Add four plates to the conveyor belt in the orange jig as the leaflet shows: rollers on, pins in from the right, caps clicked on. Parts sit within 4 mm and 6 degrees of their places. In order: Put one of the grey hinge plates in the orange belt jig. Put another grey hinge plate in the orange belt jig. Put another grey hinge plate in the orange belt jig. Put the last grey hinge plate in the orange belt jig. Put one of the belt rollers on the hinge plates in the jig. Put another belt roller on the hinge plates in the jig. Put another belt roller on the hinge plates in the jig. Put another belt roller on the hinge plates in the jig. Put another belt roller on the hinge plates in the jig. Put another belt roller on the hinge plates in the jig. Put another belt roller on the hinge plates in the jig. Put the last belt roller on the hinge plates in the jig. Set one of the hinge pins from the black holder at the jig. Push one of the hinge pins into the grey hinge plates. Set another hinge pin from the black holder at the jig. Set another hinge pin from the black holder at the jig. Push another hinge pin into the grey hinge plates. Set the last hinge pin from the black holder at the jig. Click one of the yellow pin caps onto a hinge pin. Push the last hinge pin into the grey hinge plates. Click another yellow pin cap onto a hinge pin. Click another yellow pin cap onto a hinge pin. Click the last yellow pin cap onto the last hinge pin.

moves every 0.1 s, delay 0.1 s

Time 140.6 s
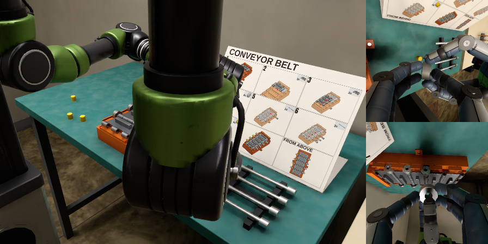C530 R500592441448568552438512422023t500480644i512520646m488521646e498550314 L496591443550579465554440440013t500515646i512485647m488485647e417550398

Lt500491496i500508497m500507497
Lt500488494i500511496m500510496
Lt500489495
Lt500489495m500510496
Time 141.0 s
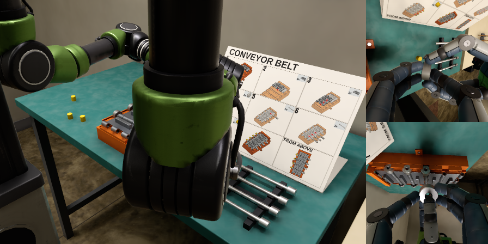C530 R500592441448568552438512422023t500480644i512520646m488521646e498550314 L496591443550579465554440440009t500512644i512486646m488486646e417550398

hold
Rt500505499i500495499m500494499 Lt500490496
R500499498t500499500i500499500m500499500 Li500511496
Rt500499500i500502500m500502500
Rt500498500i500503500m500503500
R502496497t500497500i500504500m500504500 L497496500
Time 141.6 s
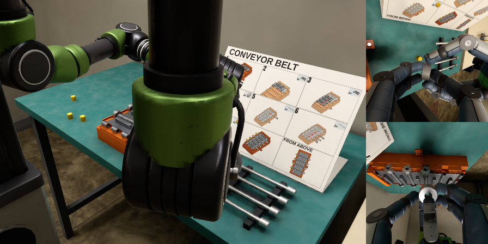C530 R500592441448568552438512422027t500478645i512522646m488522646e498549314 L496591443550579465554440441009t500512644i512486646m488486646e417550398

R505492494t500491500i500508500m500508500 L494490503
R508492490499499500500 L489492504504499506500
R509496486497499501500t500493500 L483503503511498516500
R506507484495500502500i500503500 L475516501519498527500
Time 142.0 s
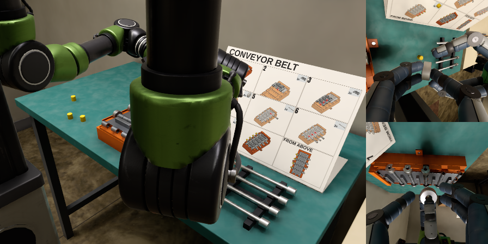C530 R502590439448568551439512422042t500471645i512529646m488530647e497549313 L494590444547582467556443440009t500512644i512486646m488486646e417550397

R502519484494500502500 L466527500525497536500
R499525485494500502500 L459532501529496539500
R498524488494500502500 L457534502529496539500
R498518491 L462531503526497535500
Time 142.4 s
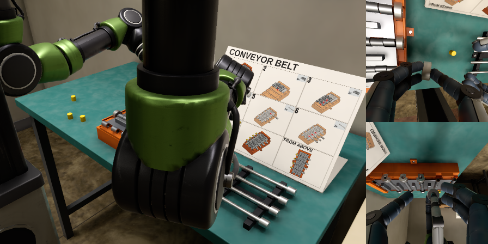C530 R503596434446570547438505421045t500468645i512531646m488531646e496549312 L483599445513599493572486432009t500512644i512486646m488486646e413550392

R498513493497500501500 L471525503522497528500
R498509495498500500500 L482520503516498520500
R498506497498500500500 L490516501
R499504498 L496514500
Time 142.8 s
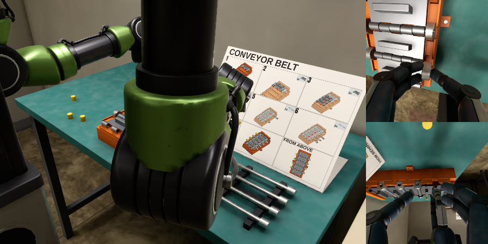C530 R502600432446571544438502421045t500468645i512531646m488531646e496549312 L473607447482597516572524435009t500512644i512486646m488486646e407549390

L498511499
L499508499
hold
hold
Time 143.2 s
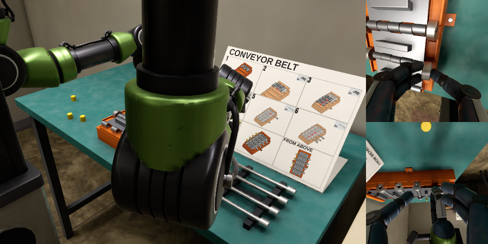C530 R502601432445572544438501421045t500468645i512531646m488531646e496549312 L472611447480596518572527436009t500512644i512486646m488486646e407549390

hold
L500500499
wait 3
L500500500
L500501500499500499500
L500502500
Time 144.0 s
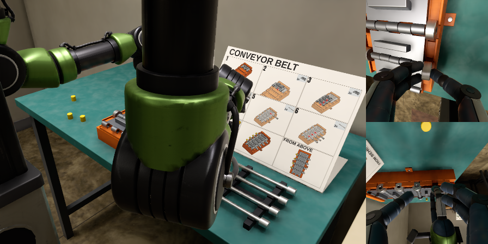C530 R502601432445572544438501421045t500468645i512531646m488531646e496549312 L472612447480596518572527436009t500512644i512486646m488486646e407549390

L500503500
L500503499500500499500
L501502499499500498500
L501501499497500497500
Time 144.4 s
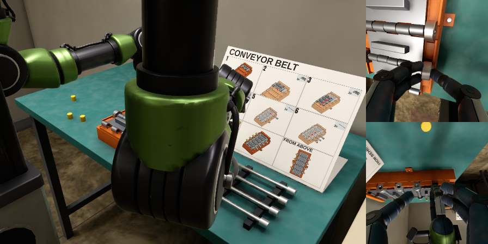C530 R502601432445572544438501421045t500468645i512531646m488531646e496549312 L473613447481597517572526436009t500512644i512486646m488486646e407549391

L500502500495500494500
L498503501493500492500
L496504502492500491500
L496503501494500492500
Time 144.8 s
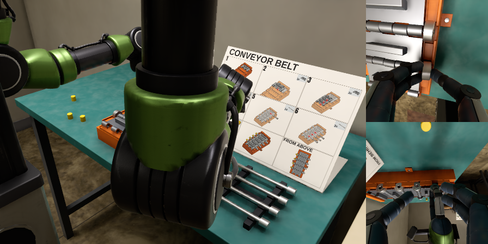C530 R502601432446572544438501421045t500468645i512531646m488531646e496549312 L473614447487599511574517435009t500512644i512486646m488486646e408549390

L497502500496500495500
Lm500508498
hold
hold
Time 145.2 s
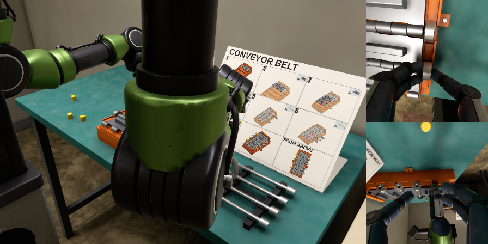C530 R502601432445572544438501421045t500468645i512531646m488531646e496549312 L472614448493599507574510434009t500513644i512487646m488487645e409549389

L499502499500501501500
L501500497503501503500
L503498495505500506500
L503497495506500507500
L502498496503500503500
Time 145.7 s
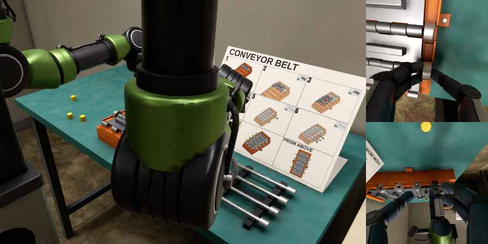C530 R502601432445572544438501421045t500468645i512531646m488531646e496549312 L473614447490599509574514434009t500513644i512487646m488486646e408549389

L500500498499500498500
L498502500496500495500
L497503501495500494500
L498503500
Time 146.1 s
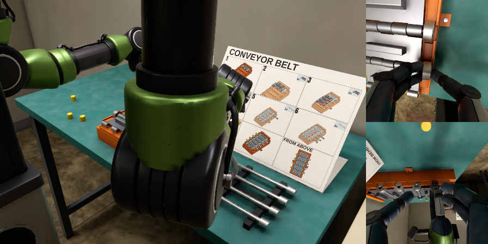C530 R502601432446572544438501421045t500468645i512531646m488531646e496549312 L473614447489599510574515434009t500512644i512486646m488486646e408549389

hold
L499502499499500499500
hold
L500500499
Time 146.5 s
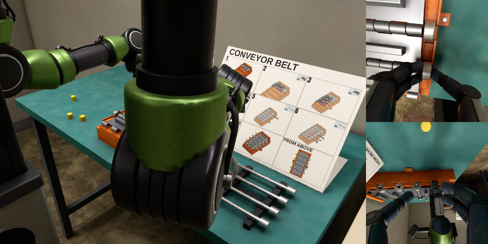C530 R502601432446572544438501421045t500468645i512531646m488531646e496549312 L472614447492599507574511434009t500512644i512486646m488486646e409549389

hold
R500501501500500497500t500501500i500499500m500499500 Lt500494498i500506498m500504499
R501504505500500492500t500505499i500496499m500495499 L500499499t500501500i500501500m500501500
R503509510500500484500t500501500i500499500m500499500 Lt500502500i500499500m500499500
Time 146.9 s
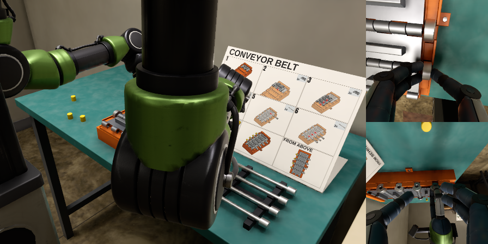C530 R502602432447572544438502421045t500469645i512530646m488531646e496549312 L472614447492599507574510434010t500513645i512486646m488486646e409549389

R505514516500500475500t500503500i500497500m500497500 L500499500t500503500i500497500m500497500
R507518521500499468500t500501501i500498501m500498501 L499495500t500503500i500496500m500496500
R508520524501498464500t500503501i500496501m500496501 L499488500t500502500
R508519525502498463500t500504500i500496500m500495500 L498478503501499499500t500502500i500499500
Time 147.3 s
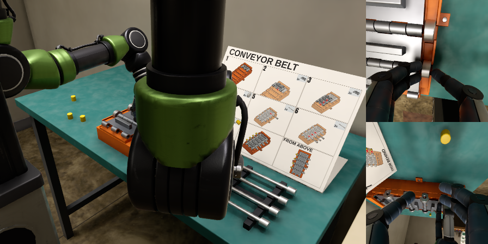C530 R504607437468585543441518421039t500472645i512527646m488527647e499550314 L472614447493599507574510434016t500516645i512483646m488483646e409549389

R508518525503497463500t500504500i500495500m500494500 L496469507502497498500t500502500i500499500
R508517525503496463500t500505500i500495500m500494500 L493466514504494497500t500502500
R508518525503496464500i500495500m500495500 L490467522505491496500t500502500
R509519524503496464500t500504500i500495500m500494500 L489472525506491496500i500499500m500499500
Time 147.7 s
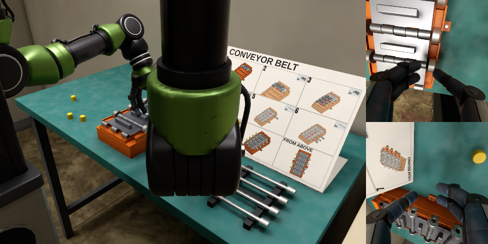C530 R508614446503590544456541420028t500477645i512522647m488521647e501550322 L471604451495599509577510437020t500519645i512482646m488482646e409549388

R509519524504495464500t500504500i500495500m500494500 L491479523505492497500
R509517522505495465500t500510500i500495500m500494500 L493485518504494498500
R509515519505495469500t500504500i500495500m500494500 L495489513503496499500
R507510515504495475500t500504500i500495500m500494500 L497492508502497499500
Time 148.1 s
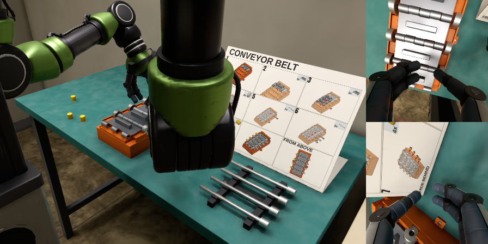C530 R512621453535581548480556420015t500484645i512517647m488515647e500550333 L468598458497599514583510445021t500519645i512481646m488481646e410549387

R506506512503496483500t500505500i500495500m500494500 L498494505
R506502509502497490500t500504500i500495500m500494500
R506501507t500505500i500495500m500494500
R506499505t500505500i500495500 L500499500501500500500
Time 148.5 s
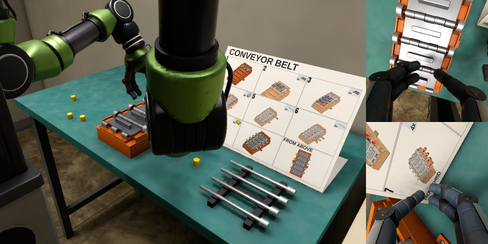C530 R515623458548571552494561421004t500488645i512511647m488508647e499549341 L468596460498599515584510446021t500519645i512481646m488481646e411549387

R504500503i500495500
Rt500505500i500495500
R501499500t500503499i500497499m500496499
Rt500507497i500494497m500493497
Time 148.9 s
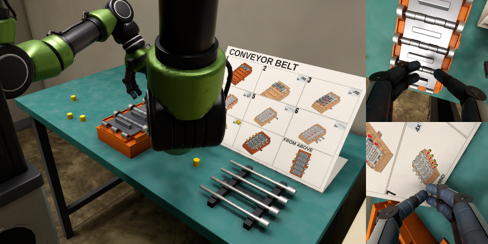C530 R516623459548571552495561421000t500493645i512506647m488505647e499549343 L468596460498599516584511446021t500519645i512481646m488481646e411549387

Rt500511494i500491495m500490495
Rt500512494i500490496m500490495
hold
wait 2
R503499503
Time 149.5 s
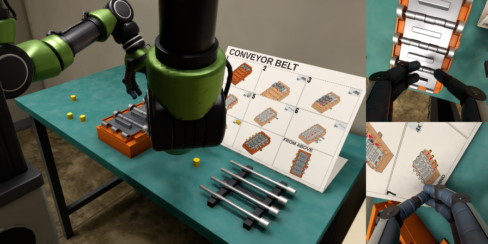C530 R516623459548571552495561421000t500496644i512502646m488502646e499549343 L468596460498599516584511446021t500519645i512481646m488481646e411549387

R506499506
R510499510
R512500512
R513499513
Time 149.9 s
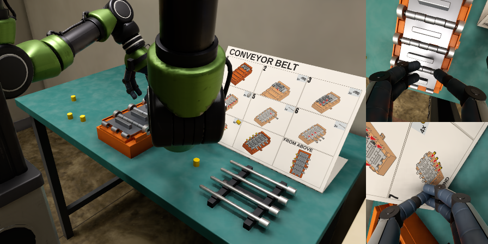C530 R518623461548571552495561421000t500496644i512502646m488502646e499549345 L468596460498599516584511446021t500519645i512481646m488481646e411549387

R513499513
R512499513i500493496
R512499513
R513499513
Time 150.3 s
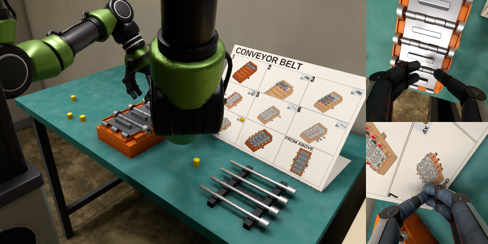C530 R522623466548571552495561421000t500496644i512502645m488502646e499548349 L468596460498599516584511446021t500519645i512481646m488481646e411549387

R513499513
R512499512
R511500511
R509500508
